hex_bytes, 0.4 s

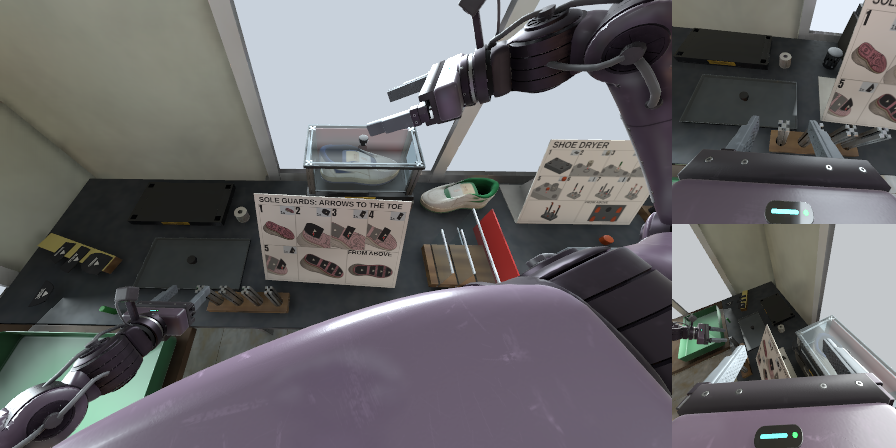R 87 248 387, -79 54 30, 39 7 92, 110. L -358 580 165, 2 66 75, 100 0 -2, 70. Base. Camera 1625, 0 85 53, 100 0 0

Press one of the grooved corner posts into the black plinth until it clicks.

8008008008008008000007248269AB8147E27ECA05800800800
